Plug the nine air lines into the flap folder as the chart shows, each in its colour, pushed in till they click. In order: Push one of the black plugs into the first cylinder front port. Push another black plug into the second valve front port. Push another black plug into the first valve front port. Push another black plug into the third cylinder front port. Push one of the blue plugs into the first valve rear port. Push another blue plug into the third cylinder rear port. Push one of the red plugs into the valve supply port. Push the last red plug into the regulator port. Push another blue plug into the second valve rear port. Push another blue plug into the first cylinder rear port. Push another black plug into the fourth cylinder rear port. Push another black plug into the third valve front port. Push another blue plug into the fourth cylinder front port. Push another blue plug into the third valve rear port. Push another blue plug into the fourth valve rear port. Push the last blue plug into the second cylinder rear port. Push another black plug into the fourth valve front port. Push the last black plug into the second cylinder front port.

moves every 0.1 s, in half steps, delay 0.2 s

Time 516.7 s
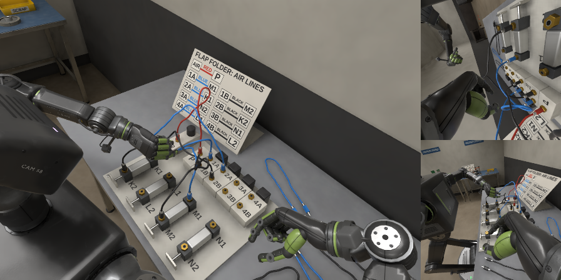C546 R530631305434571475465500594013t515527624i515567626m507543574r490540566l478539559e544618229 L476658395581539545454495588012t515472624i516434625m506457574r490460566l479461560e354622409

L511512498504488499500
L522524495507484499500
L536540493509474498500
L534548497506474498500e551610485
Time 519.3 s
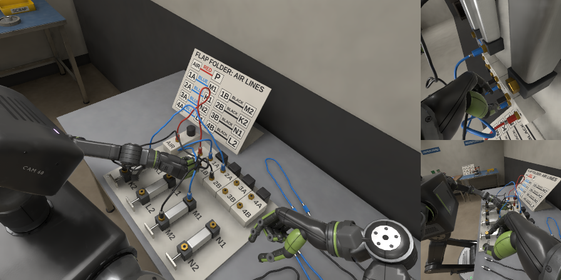C546 R530631305434571475465500594013t515527624i515567626m507543574r490540566l478539559e544619229 L493685401567534566433491573012t515472624i516434625m506457574r490460566l479461560e371666400

L510496515
L509498516e510504499
L510498515
L509498513
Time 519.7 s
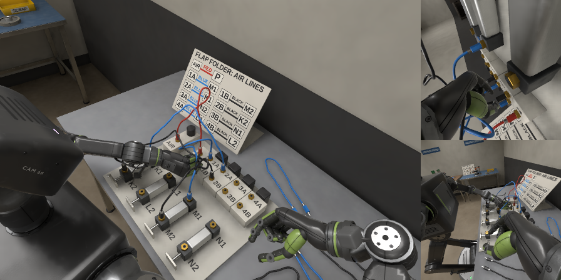C546 R530631305434571475465500594013t515527624i515567626m507543574r490540566l478539559e544619229 L495684404567534566433490573012t515472624i516434625m506457574r490460566l479461560e373665401

L505496509e507504499
hold
hold
hold
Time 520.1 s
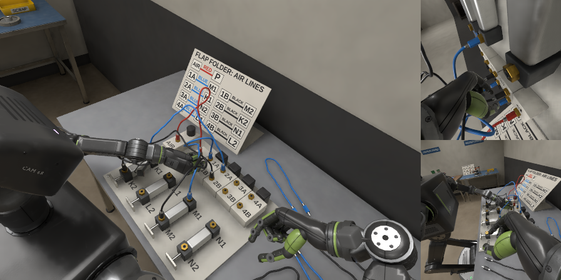C546 R530631305434571475465500594013t515527624i515567626m507543574r490540566l478539559e544619229 L497684406567534566433491574012t515472624i516434625m506457574r490460566l479461560e375666401

hold
hold
hold
L498498501493500495500
L497498503489500491500t500495500i500505500
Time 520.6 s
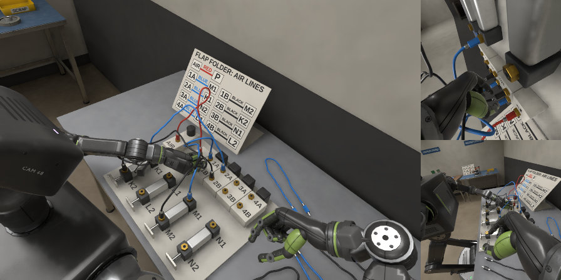C546 R530631305434571475465500594013t515527624i515567626m507543574r490540566l478539559e544619229 L497684406567534566433491574012t515472624i516434625m506457574r490460566l479461560e375667401

L497498503492500494500
Li500505500
L498498501t499496500i500506500
Lt499496500i500505500
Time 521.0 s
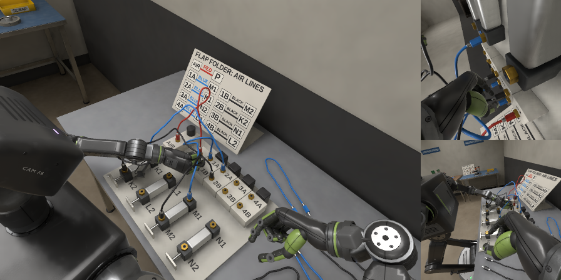C546 R530631305434571475465500594013t515527624i515567626m507543574r490540566l478539559e544619229 L497684406569534564433497574006t515468624i516438626m506457574r490460566l479461560e374667400

Lt500496500i501506500
Lt500495500i501506500
Lt500499500i500504500
Lt501488496i502512495m500500499r500500499l500500499
